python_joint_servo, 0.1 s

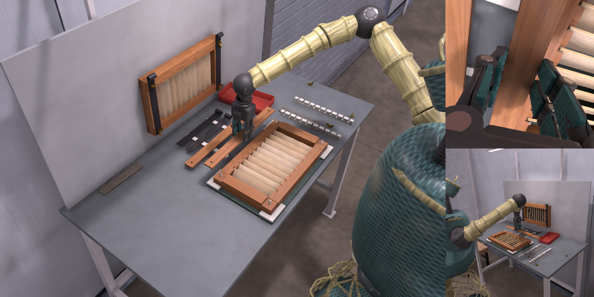R joints 119 16 57 98 -63 -65 -33, 724 66 100, 1 0 -100, -98 -19 -1, 39. Torso joints 597. Base. Camera -108 895 1127, 55 -48 -69, -66 -75 0
arm.servo_j([2.086, 0.272, 1.001, 1.703, -1.095, -1.136, -0.581])
arm.gripper.move(0.039)
torso.move(0.597)
base.move(0.000, 0.000, 0.000)

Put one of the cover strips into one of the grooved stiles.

arm.servo_j([2.129, 0.306, 0.992, 1.831, -1.102, -1.107, -0.510])
arm.gripper.move(0.001)
torso.move(0.596)
